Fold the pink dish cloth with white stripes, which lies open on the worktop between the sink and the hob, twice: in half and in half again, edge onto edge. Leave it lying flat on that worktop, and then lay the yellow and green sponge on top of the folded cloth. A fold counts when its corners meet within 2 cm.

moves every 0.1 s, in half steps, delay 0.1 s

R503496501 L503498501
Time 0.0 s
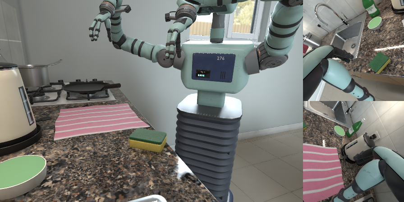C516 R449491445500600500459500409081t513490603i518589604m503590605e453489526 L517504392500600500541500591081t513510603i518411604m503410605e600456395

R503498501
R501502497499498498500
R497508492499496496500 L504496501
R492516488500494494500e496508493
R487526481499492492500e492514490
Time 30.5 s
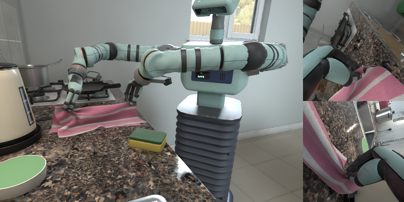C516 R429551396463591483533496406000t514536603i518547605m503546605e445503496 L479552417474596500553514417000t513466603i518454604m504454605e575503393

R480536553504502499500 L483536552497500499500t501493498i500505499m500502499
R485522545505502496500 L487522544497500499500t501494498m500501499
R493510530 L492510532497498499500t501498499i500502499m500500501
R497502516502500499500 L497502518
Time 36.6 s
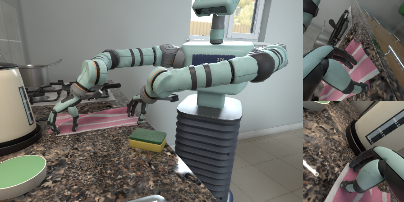C516 R432563382499600500409499459033t513517605i517562605m503563605e451512467 L485562408474596506557520420045t512490605i518432605m503432606e579510389

L503502501
Lt501500500
Rt501498500 Lt502500500
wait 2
R503504501t501500500
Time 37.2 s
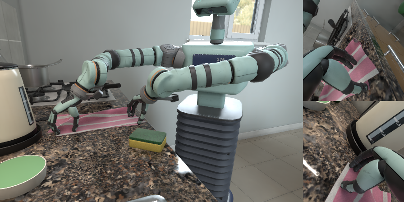C516 R432563381499600500409499459033t512517604i517562605m503563605e451512466 L485562407474596505557520420045t512490604i518432605m503432606e579511389

Rt501507499i500497500m500498500 Lt502501500
Rt501513498i500493499m500496499
Rt502517496i500490498m500495499 Lt503501500
Rt501514497i500491498m500495499
Rt501509498i500493499m500495500
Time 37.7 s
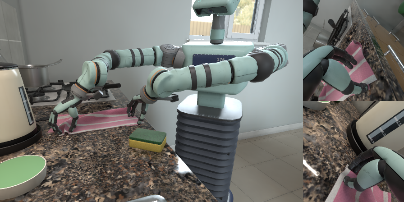C516 R432563382499600500409499459018t513527603i517556604m503559604e451512466 L485562407474596505557520420045t512490604i518432605m503432606e579511389

Rt500505499
Rt500504499i500496499m500497500
Rt500504499i500496499m500497500
Rt500504499i500496499m500497500
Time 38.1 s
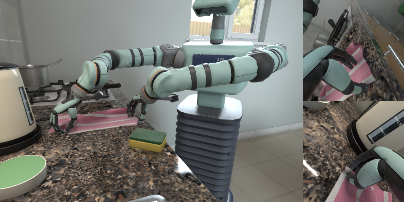C516 R432564381498600500409498459003t514536601i517549603m503553603e451512466 L485562407474596505557520420045t512490604i518432605m503432606e579510389

Rt500504499
R503498501t500505499i500495499m500498500
R503496501m500498500
Rt500505498i500494499m500498500 Lt503500501
R503494501t500506498m500497500
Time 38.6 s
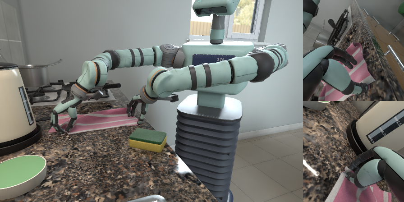C516 R432563382498600500409498459001t514537601i518549604m503550603e451512467 L485562407474596505557520420045t512490604i518432605m503432606e579510389

Ri499493498
R502494499t501507498
R502492499t501508497i499492497m500498499 Lt503501500
R505488503 L505502503
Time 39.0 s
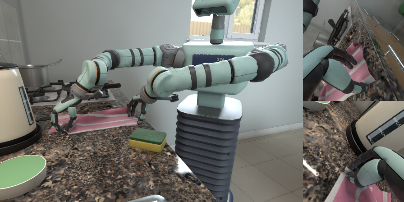C516 R432563381499600500409499459000t513537602i517549604m503548604e451512466 L485562407474596505557520420045t513490605i518432605m503432606e579510389

R506482504 L508502504
R509468508 L508502504
R511452513 L508502504
R512444523 L510502505
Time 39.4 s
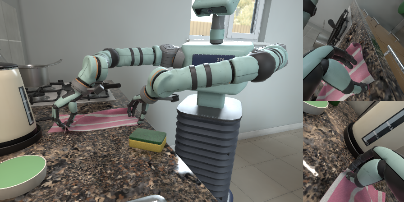C516 R433558383499600500409499459000t513537602i517549604m503548603e450510467 L486562408474596505557520420045t512489604i518432605m503432606e580510388

R509442535 L510502505
R506448544 L508502504
R505454547e490470539 L508502504t505503500
R503464541e493470536 L508502504
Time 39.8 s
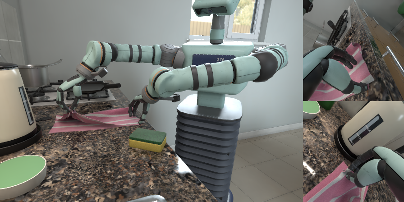C516 R435547390498600499409498459000t513537602i517549604m503548603e448504474 L487562408474596505557520420044t512489604i518432605m503432606e581510388

R502472533e496482525 L509502503
R502484518 Lt505503501
hold
hold
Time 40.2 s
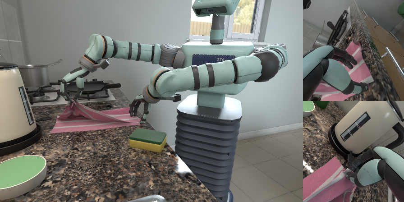C516 R434543396498600500409498459000t513537602i517549604m503548603e447500481 L488562408474596505557520420044t512489604i518432605m503432606e582510387

hold
Lt505504500
hold
R503494501
R503484503 Lt505505500
R503474509500502500500
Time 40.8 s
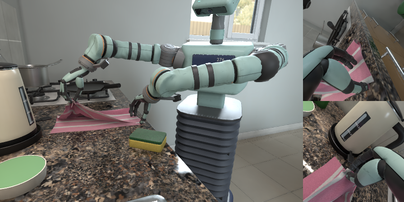C516 R434542396499600500409499459000t513537602i517549604m503548603e447499481 L488562408474596505557520420044t513489605i518432605m503432606e582510387

R499476522
R490484533500502500500
R483502533
R481516525500502500500 Lt504505500
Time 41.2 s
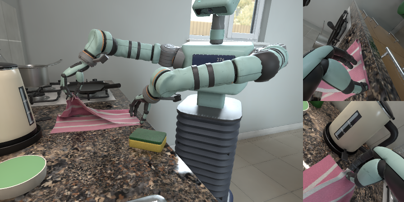C516 R433539401499600499408499460000t513537602i517549604m503548603e446497485 L488562408474596505556520420045t513489604i518432605m503432606e582510387

R486526502 Lt504505500
R495530478500502500500
R499530465
R500530462501502502500 L504502501
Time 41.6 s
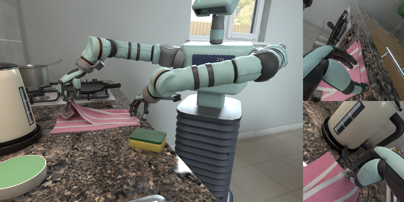C516 R430545400499600500408499461000t513537602i517549604m503548603e446499485 L488562408474596505557520420045t513490604i518432605m503432606e582510387

R501530466
R502530468500502500500 Lt504505501
R504532467
R504530467498502501500
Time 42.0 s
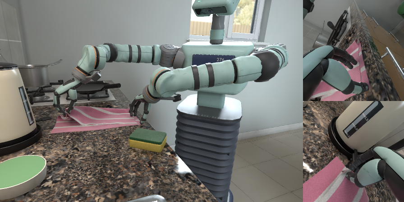C516 R429552393499600500407500463000t513537602i517549604m503548603e447504477 L488562408474596505557520420045t513490604i518432605m503432606e582510387

R504522475
R505514484
R502506493
hold
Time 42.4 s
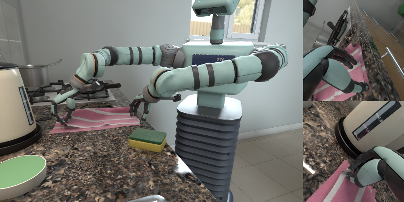C516 R430558387499600500407499463000t513537602i517549604m503548603e449508471 L488562408474596505557520420045t513489605i518432605m503432606e582510387

R503496501
hold
hold
R506502494 Lt503506499
R508508487
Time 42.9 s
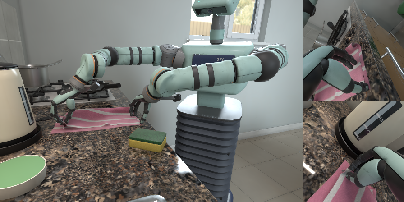C516 R430558387499600500407499463000t513537602i517549604m503548603e449509471 L488562408474596505557520420045t513490605i518432605m503432606e582510387

R508508491
R506506498 Lt503505500
R504502501t501501499i500497499m500502501
Rt500489502i501507501m500509502
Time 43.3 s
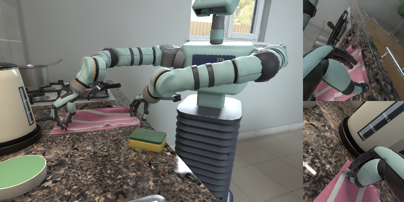C516 R430561385499600500407499463000t513537602i517549604m503548603e450510469 L488562408474596506557520420046t513490604i518432605m503432606e582510387

R503498501t500481503i501513501m500514502
Rt499480502i501514501m500512501
Rt499487501i500509500
Ri500503500 Lt503504501
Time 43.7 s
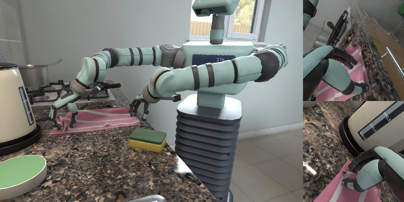C516 R430561385499600500407499463029t513519604i518561605m503561605e450510469 L488562409474596506557520420046t513490604i518432605m503432606e582510387

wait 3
Lt502504500
hold
hold
R503484501t500498500i500502500m500503500 L504496499
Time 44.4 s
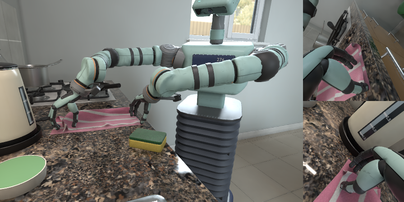C516 R430561385499600500407499463034t512516604i518562605m503562605e450510469 L488562408474596505557520420046t513490605i518432605m503432606e582510387

R504470501i500503500 L504488499
R511454503t500497500i500504500m500504500 L506472498
R518446509 L506460498t499499500
R521454514t501496500i500504500m500504500 L506464498t498497500
